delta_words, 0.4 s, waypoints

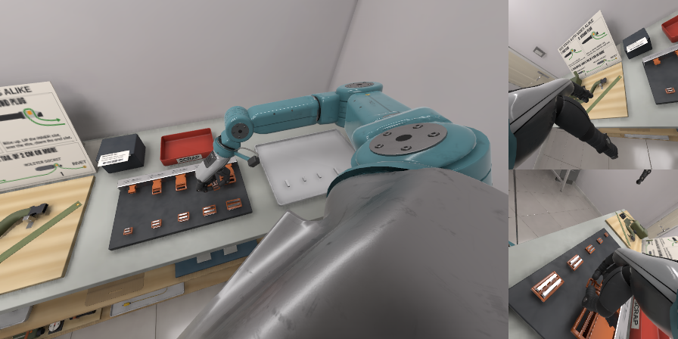R -117 474 304, 5 100 2, -91 5 -40, 7, tips 17 31 106, 18 62 108, 7 45 63. L -451 300 19, 0 100 0, 75 0 -66, 96, tips 15 12 123, 21 -106 124, 4 -106 125. Base. Head -49 52. Camera 527, 0 78 62, 100 0 0

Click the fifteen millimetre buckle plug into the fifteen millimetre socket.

R left 65 up 1 near 18 cw 2 close 7t501502498i501495498m500500500 L right 0 tipaway 0
